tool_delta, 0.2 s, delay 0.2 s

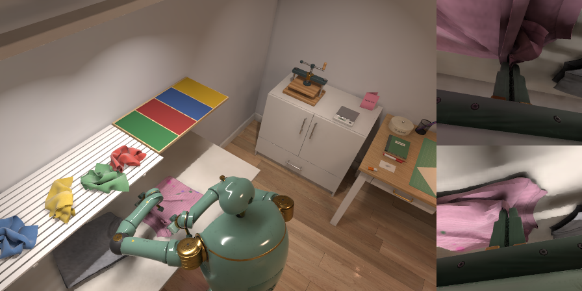R -137 1465 856, -44 84 32, -58 0 -81, 3. L -322 1463 987, -49 80 35, -58 0 -81, 4. Base. Camera 2302, 5 70 71, 100 -8 0

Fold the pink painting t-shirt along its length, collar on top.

R504506505500501500502 L505506504500500500502 B500500500
